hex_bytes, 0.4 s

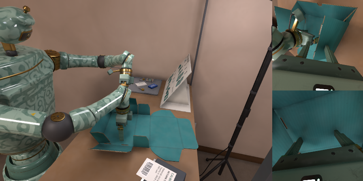R -62 550 592, 0 100 0, 10 0 100, 108. L -60 419 697, -5 87 -49, 8 49 87, 50. Base. Camera 565, 0 47 88, 100 0 0

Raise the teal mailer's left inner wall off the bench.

8008008008008008000597C87E852F6018037F9952800800800
